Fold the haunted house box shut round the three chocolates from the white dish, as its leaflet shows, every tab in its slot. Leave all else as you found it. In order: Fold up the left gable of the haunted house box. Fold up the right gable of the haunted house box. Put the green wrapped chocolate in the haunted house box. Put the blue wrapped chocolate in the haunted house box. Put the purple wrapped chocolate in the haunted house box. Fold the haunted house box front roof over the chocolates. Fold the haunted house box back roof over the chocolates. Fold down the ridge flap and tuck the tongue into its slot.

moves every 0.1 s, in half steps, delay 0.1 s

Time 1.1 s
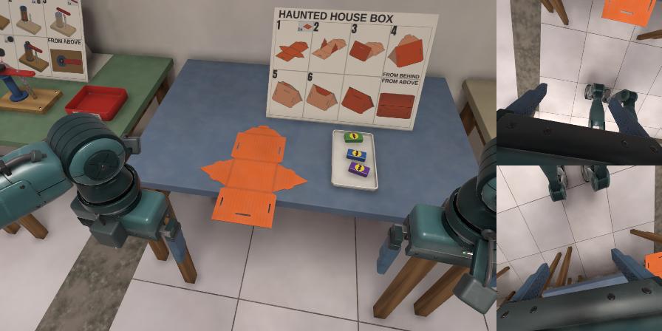C548 R556610298506600500403506525110e621565254 L455613312502600496596497471110e406558254

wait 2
L496498502500498498500
L492496503502496496500
L485496507502494496500
L479496508502492494500
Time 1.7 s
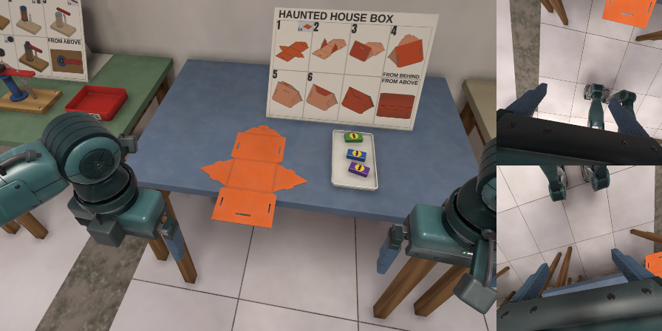C548 R556610298506600500403506525110e621565254 L454613313504600497596495472110e405559254

L475494510503488492500e485516485
L471492512505486490500e483518481
L467494513505486488500e479528480
L465498515503486484500e477538482
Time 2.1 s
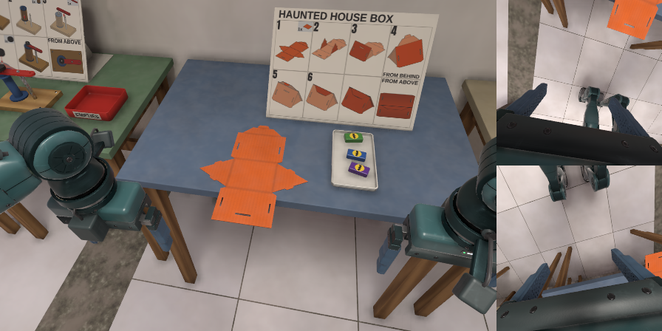C548 R556610298506600500403506525110e621565254 L448612315510599500598490480110e402563251

L465500517503484482500e477542482
L465502517503484482500e479546484
L465506517504484480500e481554488
L468512520502484478500e483562493
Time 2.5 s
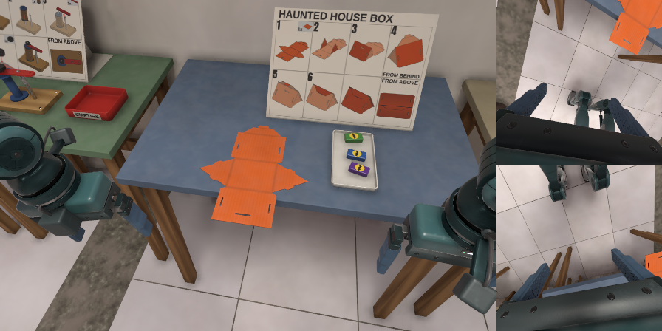C548 R556610298506600500403506525110e621565254 L439612319525597505597475493110e395576246

L476516522502486478500e488562501
L484520525500488478500e493566509
L494524528500492476500e497568518
Re500500500 L506528531498496476500e504568524
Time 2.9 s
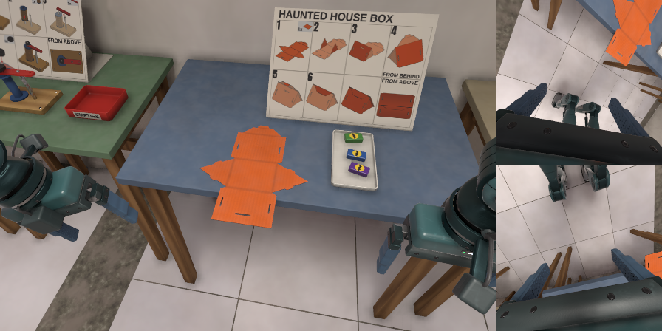C548 R556610298506600500403506525110e621565254 L435615323539592509592461501110e394587247

L519526534498498476500e511564533
L535522539498502478500e520560546
L547522542498504480500e528556552
L559512545497508482500e535542561
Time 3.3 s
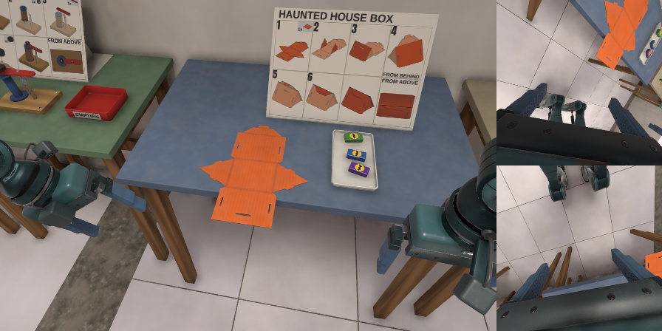C548 R556610298506600500403506525110e621565254 L439622330555583508583444503110e396602254

L573506546497512484500e543534566
L585500547499516488500e552524574
L593496543500520494500e558512575
L603494540502522498500e564498575
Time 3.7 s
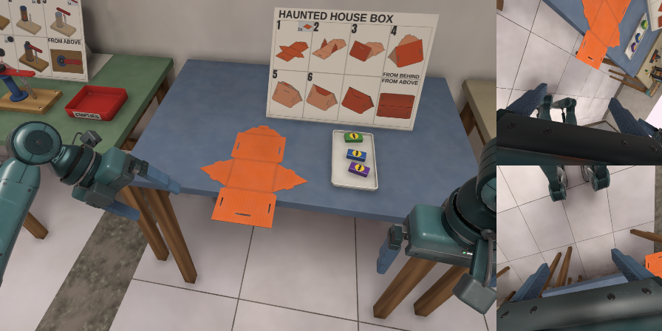C548 R556610298506600500403506525110e621565254 L458624342566575499575434496110e410610274

L614494535502526502500e572488574
L622498530504532506500e582478575
L621504524505536512500e585464567
L611508515509536517500e586460559
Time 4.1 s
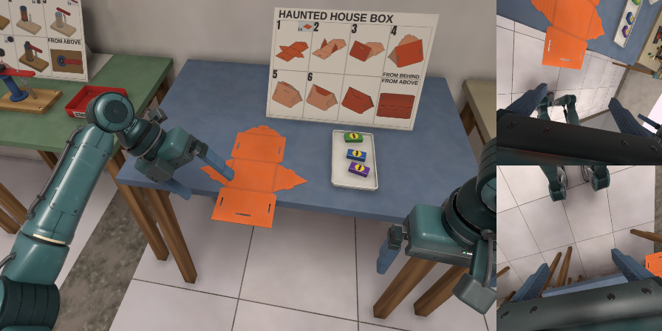C548 R556610298506600500403506525110e621565254 L484623350561577485574437478110e428605291

L598508510511536519500e584456549
L586508509510534521500e583454539
Re500500500 L574504508512530523500e576450528
L561500509516528525500e573448520
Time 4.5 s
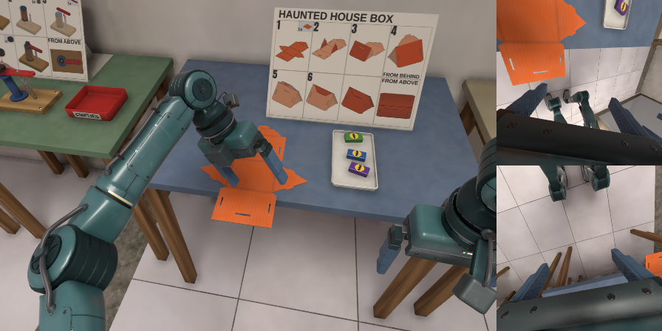C548 R556610298506600500403506525110e621565254 L503624352546586477574449456110e442597298

L551492510516524525500e571448514
L541486509516522523500e565448509
L533484511516520523500e556450498
L525480512516516521500e552456498
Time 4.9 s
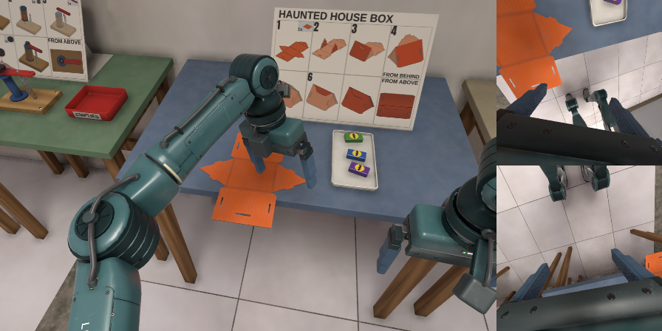C548 R556610298506600500403506525110e621565254 L516622354524595481571469437110e458585301

L519476514516514521500e547464494
L515476511515512519500e541464491
L511478511513510515500e535468493
L507480511511508513500e527472490
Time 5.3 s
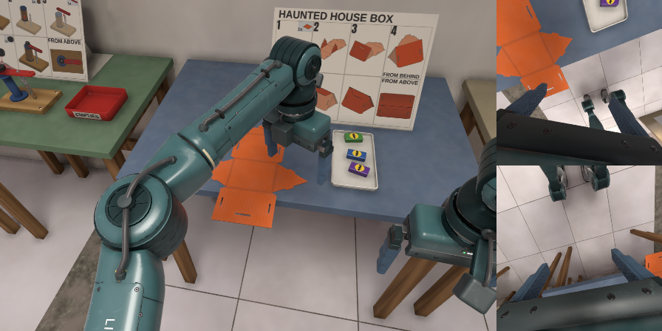C548 R556610298506600500403506525110e621565254 L521617357506599490567489426110e469576300

L506482506509504511500e521480494
L504484504507502509500
L502492504504502504500
L502498502502502502500
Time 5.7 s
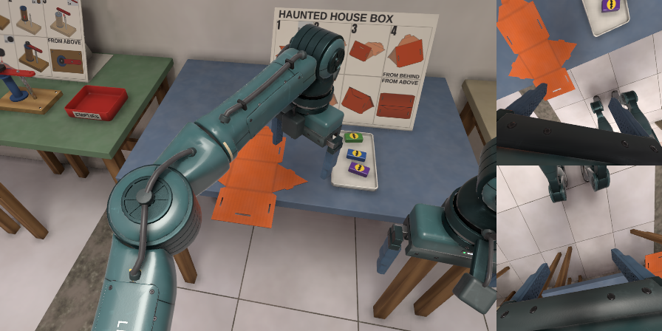C548 R556610298506600500403506525110e621565254 L522613359498600498564500423110e474572299

hold
hold
hold
B503498504
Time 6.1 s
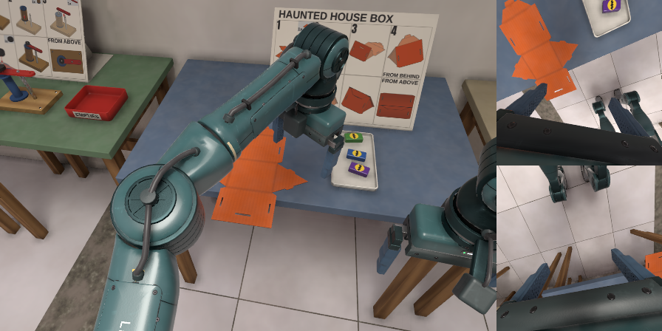C548 R556610298506600500403506525110e621565254 L522612359497600498563501423110e475572299

B510494515
B520489528
L500502502 B530484540
B538480551
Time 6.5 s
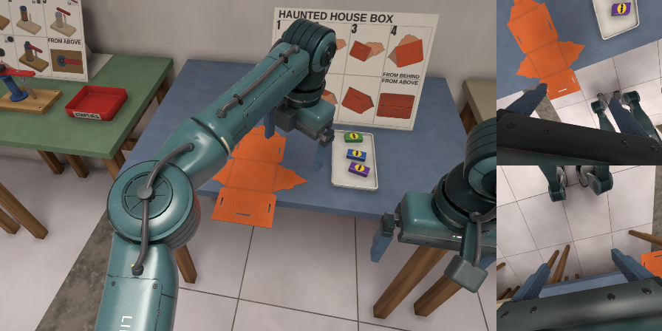C548 R554610307506600501402506518110e623565269 L516612366497600498569501428110e473572302

B544476560
B549474567
B553473571
B555473574
